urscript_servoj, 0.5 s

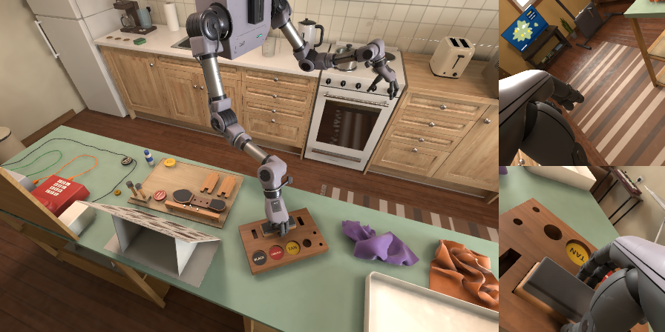R joints 15 11 65 -15 -51 42, 547 -427 53, -1 -3 -100, 81 -58 1, 51, tips 14 13 124, 23 79 126, 5 79 125, -12 42 59, -27 39 54. L joints 24 25 91 25 -78 0, 592 425 256, 0 0 -100, -100 0 0, 96, tips 15 12 123, 26 -105 124, 5 -106 125, -16 -106 122, -40 -102 103. Torso joints 757. Base. Camera 763 -872 892, -44 54 -72, 79 62 -1
servoj([0.2613, 0.1885, 1.1405, -0.2581, -0.8849, 0.7247]) # right
rq_move(119) # right
set_thumb([0.014, 0.013, 0.124]) # right
set_index([0.023, 0.079, 0.126]) # right
set_middle([0.005, 0.079, 0.125]) # right
set_ring([-0.012, 0.042, 0.059]) # right
set_little([-0.027, 0.039, 0.054]) # right
servoj([0.4205, 0.4302, 1.5855, 0.4297, -1.3582, 0.0071]) # left
rq_move(0) # left
set_thumb([0.015, 0.012, 0.123]) # left
set_index([0.026, -0.105, 0.124]) # left
set_middle([0.005, -0.106, 0.125]) # left
set_ring([-0.016, -0.106, 0.122]) # left
set_little([-0.040, -0.102, 0.103]) # left
set_torso([0.757])
set_base([0.000, 0.000, 0.0000])

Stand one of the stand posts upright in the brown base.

servoj([0.2502, 0.1949, 1.1990, -0.2401, -0.9281, 0.7044]) # right
rq_move(115) # right
set_thumb([0.015, 0.012, 0.124]) # right
set_index([0.023, 0.081, 0.126]) # right
set_middle([0.005, 0.081, 0.125]) # right
set_ring([-0.011, 0.040, 0.066]) # right
set_little([-0.027, 0.037, 0.058]) # right
set_base([0.000, 0.000, -0.0001])
